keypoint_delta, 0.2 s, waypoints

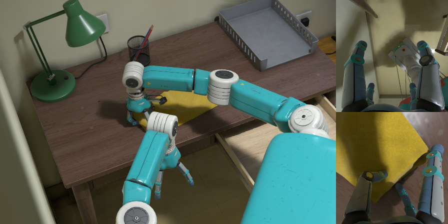R -171 1424 1343, 4 100 2, -84 4 -54, 28, tips 0 -21 123, 93 0 112, 0 20 123, -96 0 108. L -75 1292 991, 0 100 0, 37 0 93, 126, tips 0 73 123, 73 0 123, 0 -73 123, -73 0 123. Camera 2197, -4 72 69, 100 6 0

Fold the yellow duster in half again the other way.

R502501501491501494510500506t500507500i502500498m500494500r501500501 L500500500
